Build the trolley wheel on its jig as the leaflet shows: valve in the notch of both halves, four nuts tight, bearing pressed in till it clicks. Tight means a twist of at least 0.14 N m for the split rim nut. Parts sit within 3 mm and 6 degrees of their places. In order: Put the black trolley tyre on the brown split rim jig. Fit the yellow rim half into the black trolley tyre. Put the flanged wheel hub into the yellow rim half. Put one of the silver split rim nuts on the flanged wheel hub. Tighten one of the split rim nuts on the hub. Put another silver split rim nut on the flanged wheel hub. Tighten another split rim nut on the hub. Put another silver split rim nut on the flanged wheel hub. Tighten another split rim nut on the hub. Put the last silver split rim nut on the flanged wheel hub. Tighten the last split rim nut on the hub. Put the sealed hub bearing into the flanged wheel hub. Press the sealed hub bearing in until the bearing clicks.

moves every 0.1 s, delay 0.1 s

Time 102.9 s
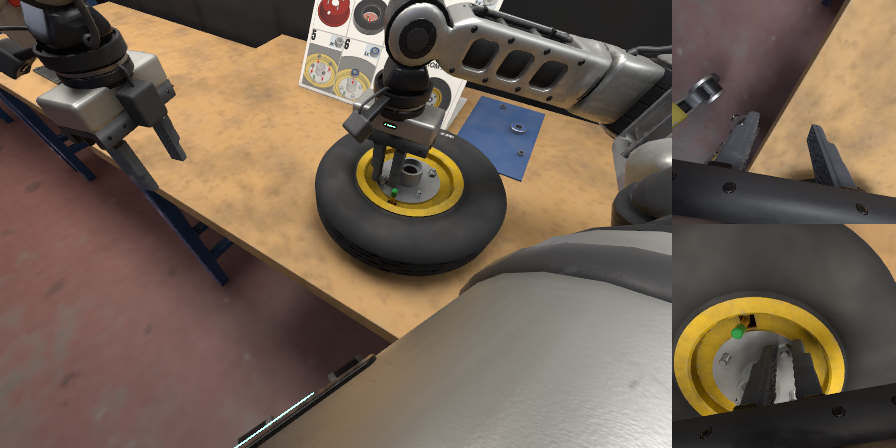C554 R521583336500600500407500538017e591543326 L442567324500600500529500596050e405513262 E468554

R500500500501441500500
R500501500500441500500
R500502500500441500500e501496500
R500502500500441500500
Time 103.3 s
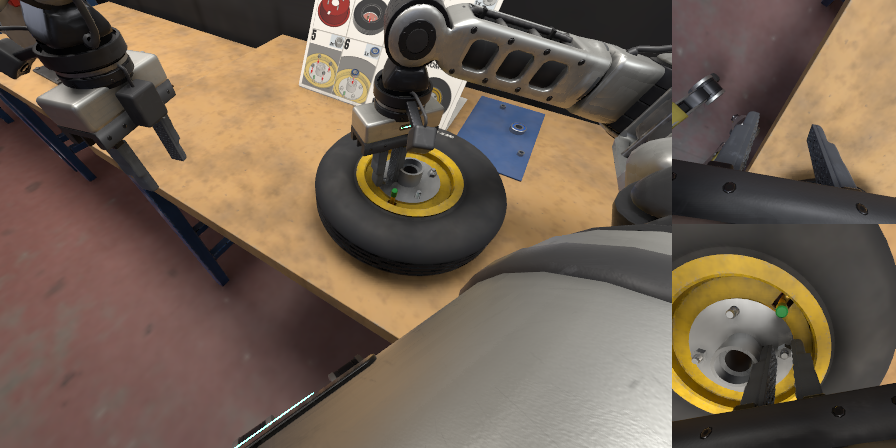C554 R521584336500600500417500444017e591542326 L442567324500600500529500596050e405513262 E468554

R500502500500445500500
R500501500500465500500
R500501500500487500500
hold
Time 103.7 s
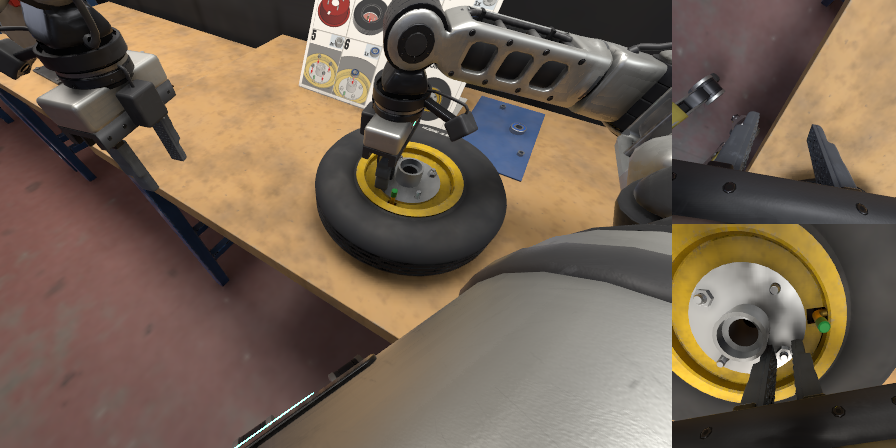C554 R521584336500600500457500410017e591542326 L442567324500600500529500596050e405513262 E468554

hold
R500500500500525500483
R500500500500549500500
R500499500500558500500
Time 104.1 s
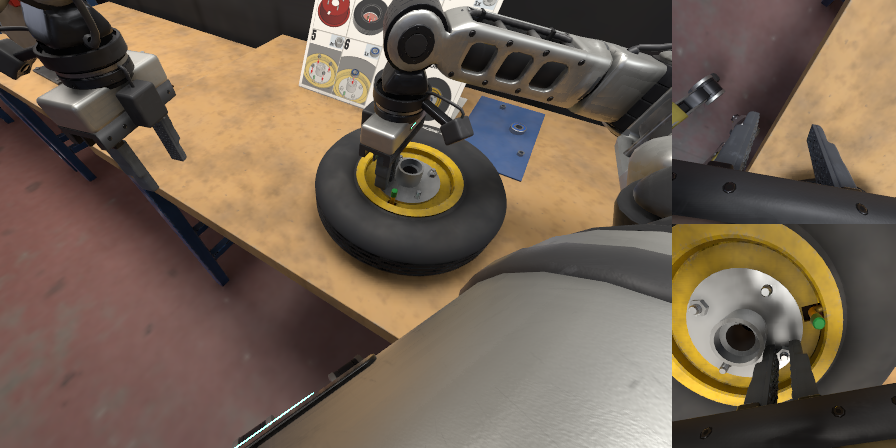C554 R521584336500600500429500430012e591542326 L442567324500600500529500596050e405513262 E468554

R500499500500559500500
R500499501500559500500
R500499501500559500500
R501499501500559500500
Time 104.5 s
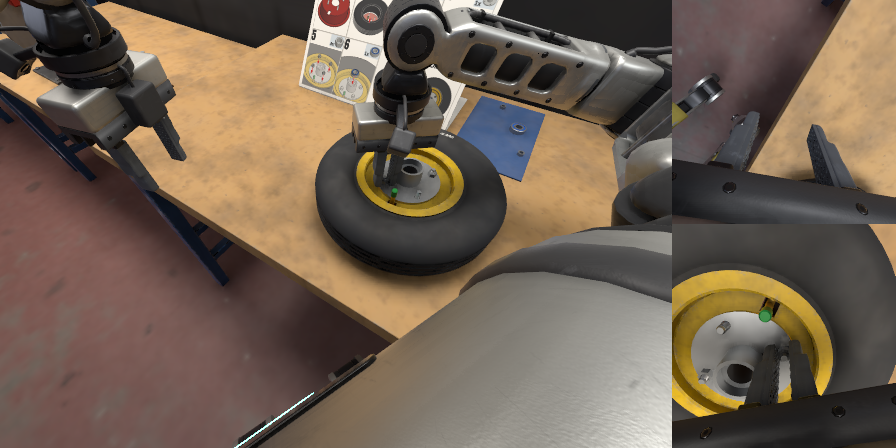C554 R521584336500600500400500509012e591543325 L442567324500600500529500596050e405513262 E468554

R501499501500559500500
R501499501500559499500e500498501
R501499500500559499500
R501499500500559499500
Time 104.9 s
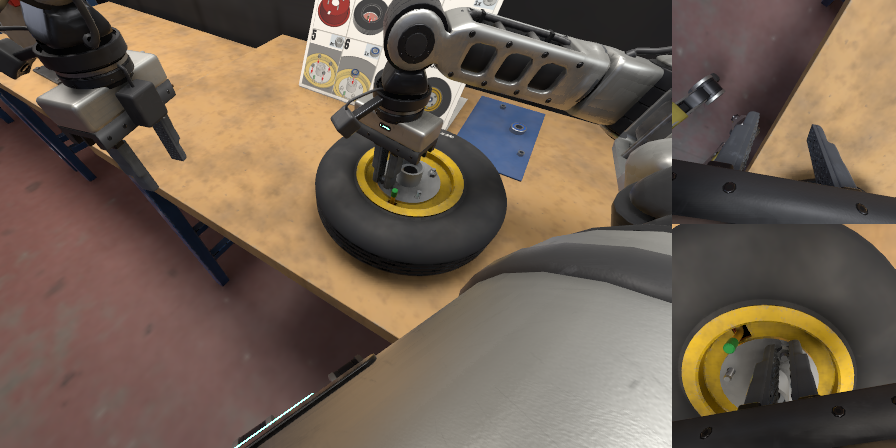C554 R521584336500600500443500582012e591543325 L442567324500600500529500596050e405513262 E468554

R501499500500559499500
R501499500500559500500
R501499500500559500500
R501499500500559500500
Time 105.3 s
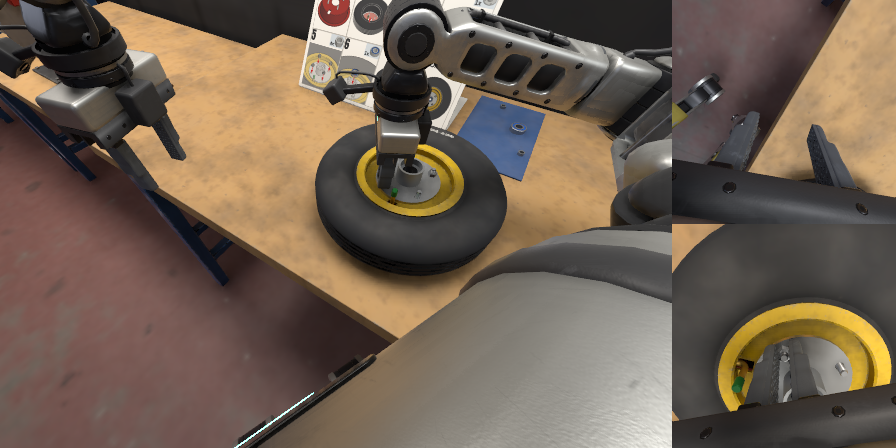C554 R521584336500600500526500597012e591544325 L442567324500600500529500596050e405513262 E468554

R501499500500559500500
R501499500500559500500
R501499500500559500500
R501499499500559500500
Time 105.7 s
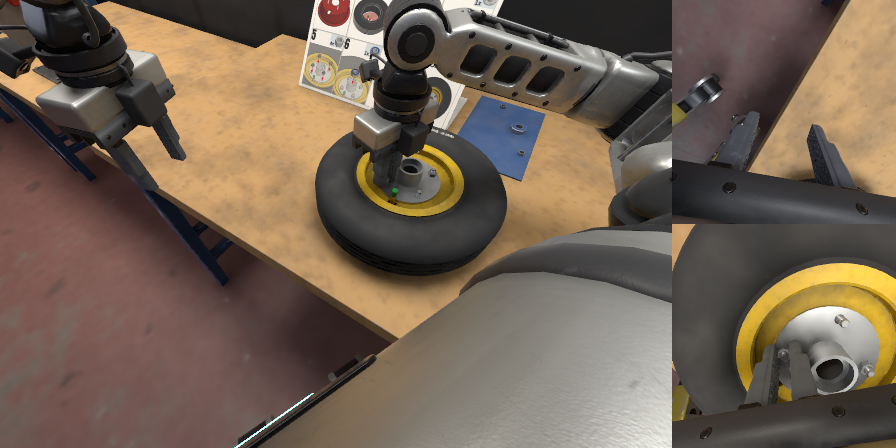C554 R521584336500600500591500542012e591545325 L442567324500600500529500596050e405513262 E468554

R501499499500559500500
R501499499500559500500e500499500
R501499499500559500500
R501499499500559500500
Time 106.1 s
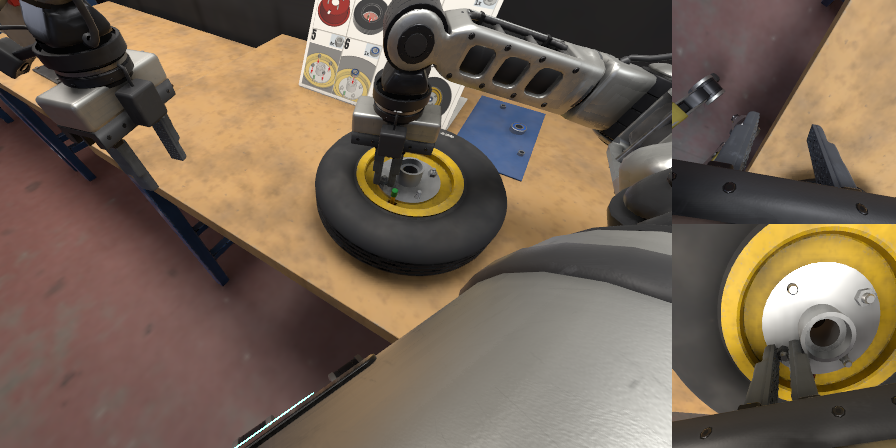C554 R521584336500600500590500457012e590545325 L442567324500600500529500596050e405513262 E468554

R500499499500555500500
R500499499500535500500
hold
hold
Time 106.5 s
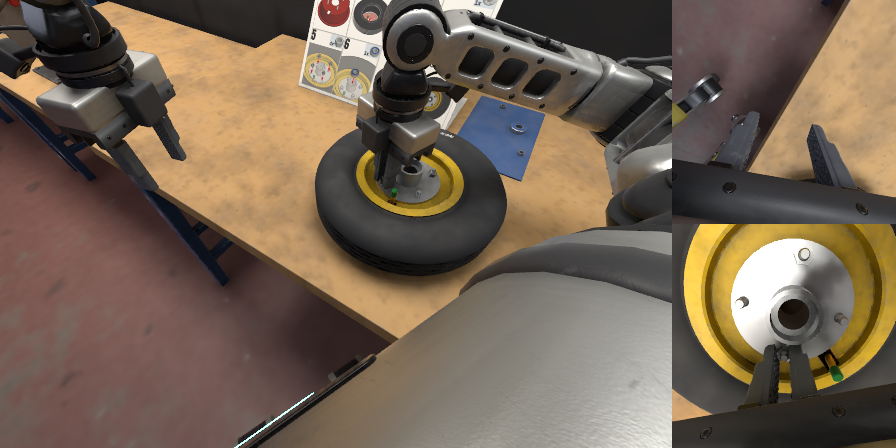C554 R521584336500600500556500417012e590546325 L442567324500600500529500596050e405513262 E468554

hold
R500498500500476500514
R500497500500452500505
R500496500500442500500
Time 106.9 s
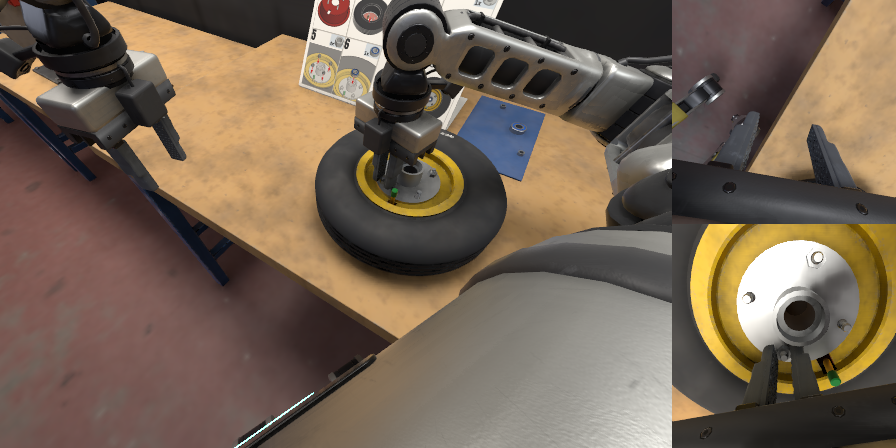C554 R521584336500600500574500433023e590546325 L442567324500600500529500596050e405513262 E468554

R500498500499441500500
R500499500499441500500
R500500500500441500500
R500500499500441500500
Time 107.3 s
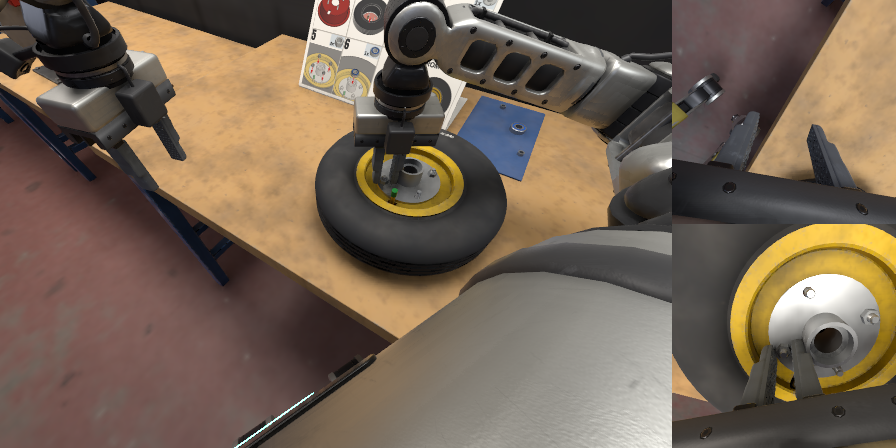C554 R521583336500600500599500513017e590545325 L442567324500600500529500596050e405513262 E468554

R500500500500441500500
R500500500500441500500e500495501
R500500500500441500500
R500500500500441500500
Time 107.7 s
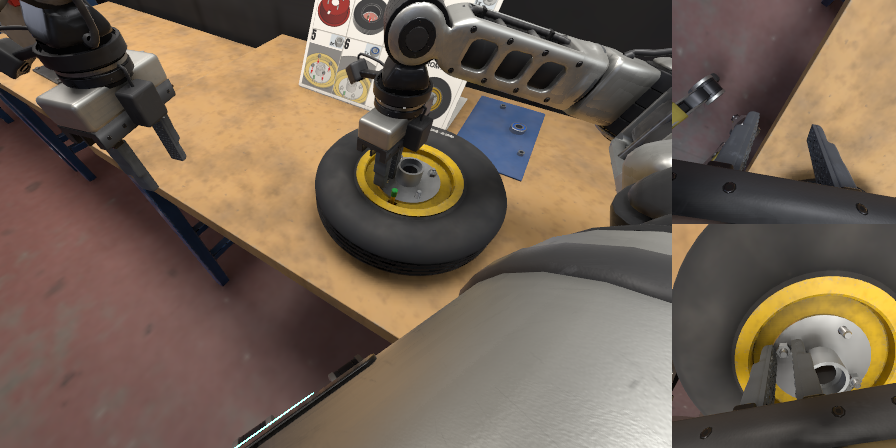C554 R521583336500600500553500585017e590544326 L442567324500600500529500596050e405513262 E468554

R500500500500441500500
R500500500500441500500
R500500500500441500500
R500500500500441500500
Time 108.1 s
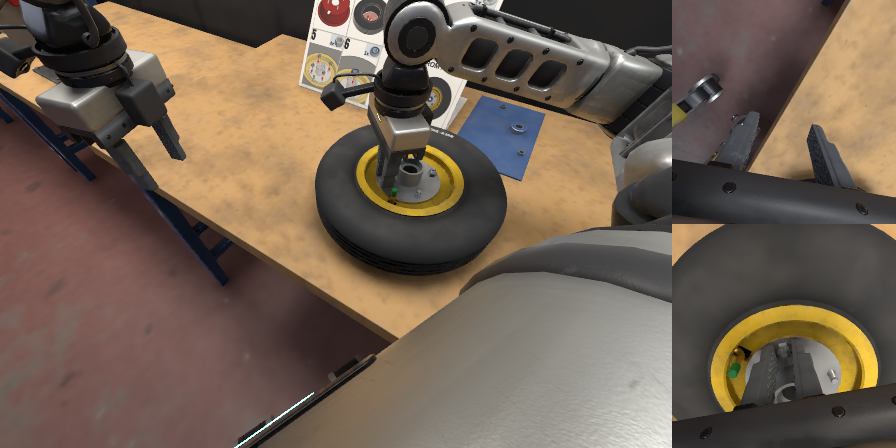C554 R521583336500600500459500591017e590543326 L442567324500600500529500596050e405513262 E468554

R500500500500441500500
R500500500500441500500
R500500500500441500500
R500500500500441501500
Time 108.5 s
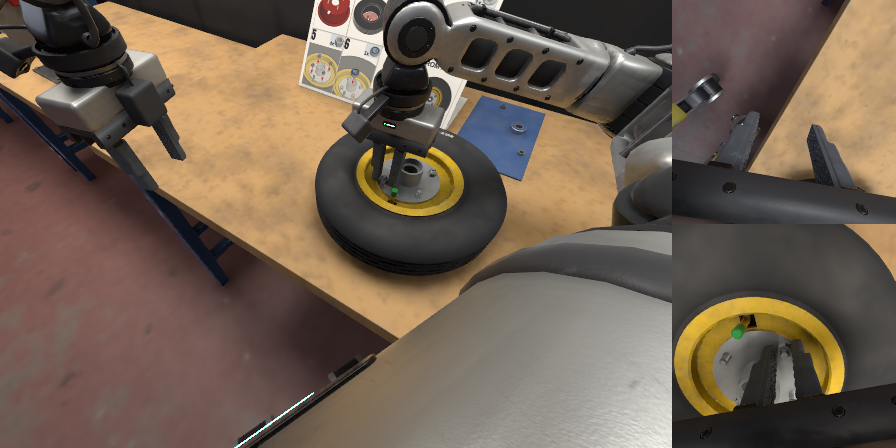C554 R521583336500600500407500538017e590543326 L442567324500600500529500596050e405513262 E468554

R500500500500441501500
R501501500500441500500
R500502500500441500500
R500502500500442500500
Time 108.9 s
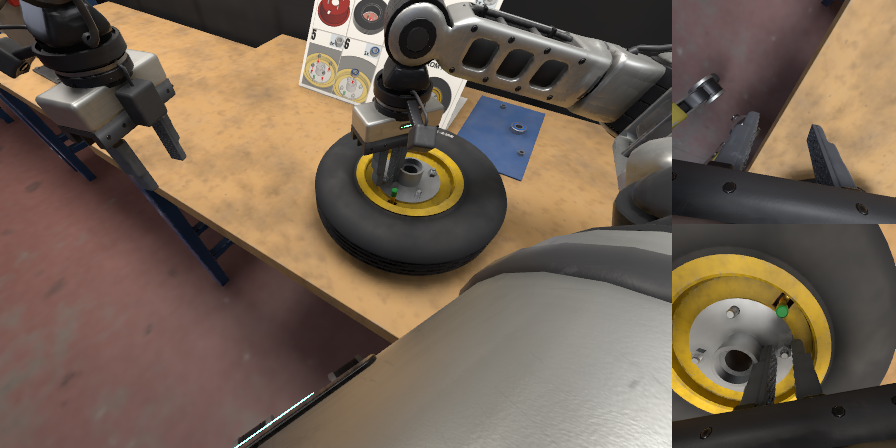C554 R521583336500600500417500444017e591543326 L442567324500600500529500596050e405513262 E468554

R500502500500446500500e501496500
R500501500500465500500
hold
R500500500500498500500
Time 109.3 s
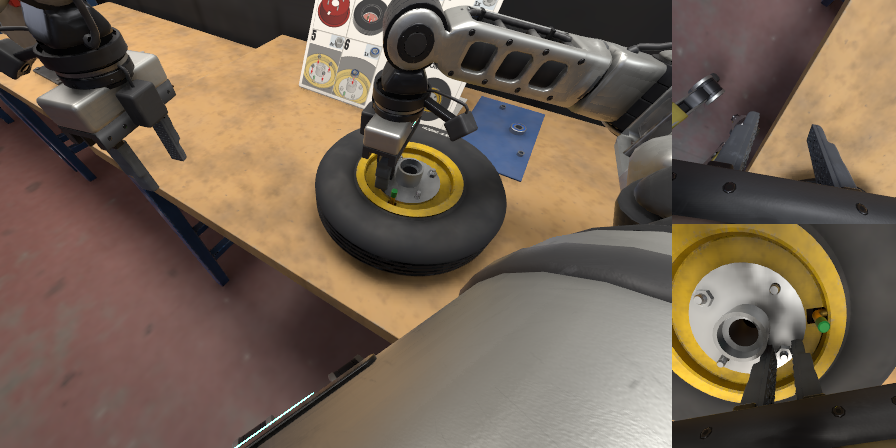C554 R521584336500600500457500410017e591542326 L442567324500600500529500596050e405513262 E468554

hold
R500500500500504500483
R500500500500524500500
R500500500500545500500
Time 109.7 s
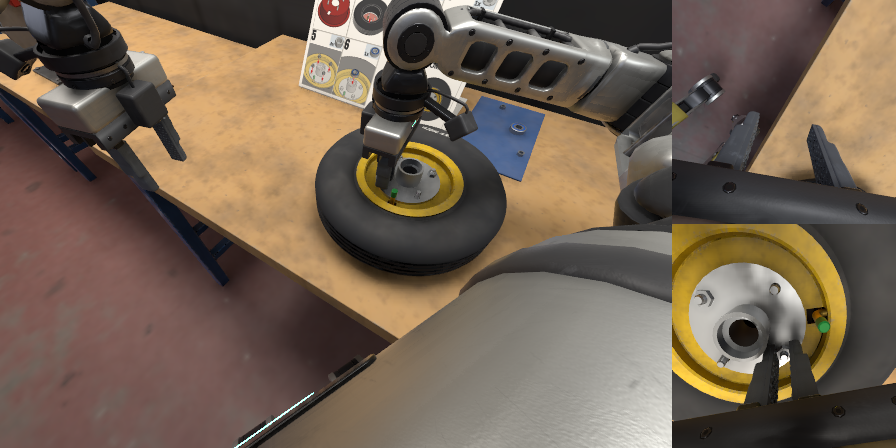C554 R521584336500600500444500417012e591542326 L442567324500600500529500596050e405513262 E468554

R500500500501555500500
R500500501501556500500
R500500501500557500500
R500500501500557500500
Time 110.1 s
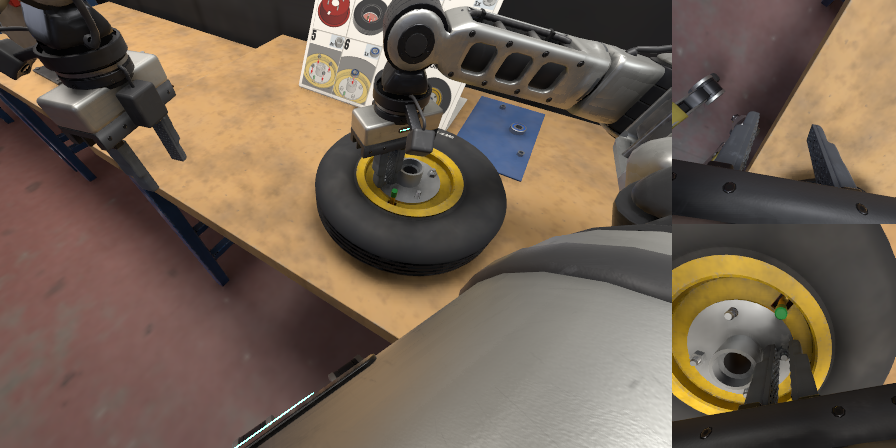C554 R521584336500600500401500484012e591543326 L442567324500600500529500596050e405513262 E468554

R501500501500557500500
R501500501500557500500
R501500501500557500500
R501500501500557500500
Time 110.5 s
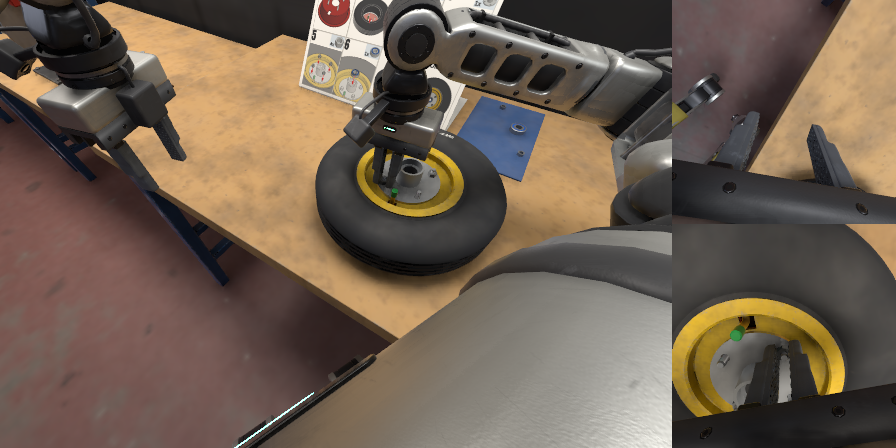C554 R521584336500600500416500555012e591544325 L442567324500600500529500596050e405513262 E468554

R501500501500557500500
R501500500500557499500e500498501
R501500500500557499500
R501500500500557500500
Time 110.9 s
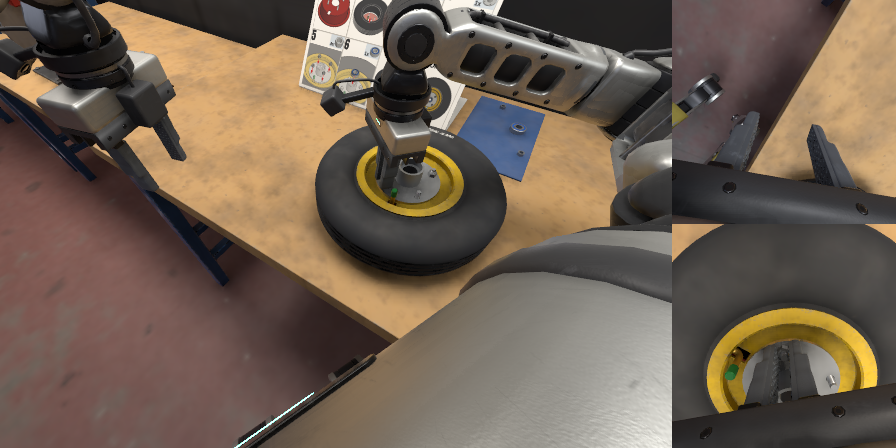C554 R520584336500600500496500600012e591543326 L442567324500600500529500596050e405513262 E468554

R502500500500557500500
R502500500500557500500
R501500500499557500500
R501500499499557500500
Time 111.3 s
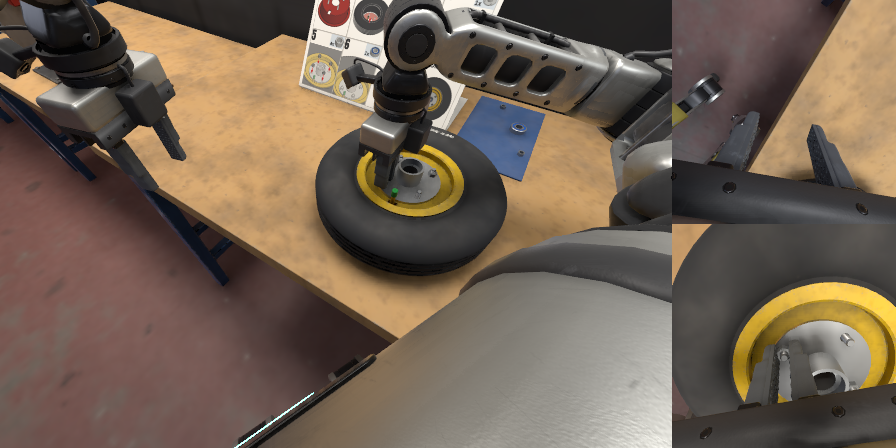C554 R521584336500600500572500570012e591544325 L442567324500600500529500596050e405513262 E468554

R501500499499557500500
R501500499500557500500
R501500499500557500500
R501500499499557500500
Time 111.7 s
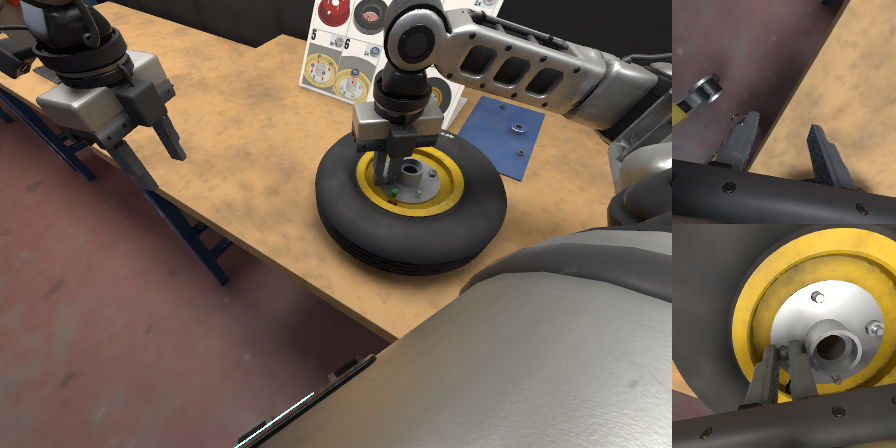C554 R521584336500600501600500503012e591545325 L442567324500600500529500596050e405513262 E468554

R501500499499557500500
R501500499499554500500
R500500500500536500500
R501500500
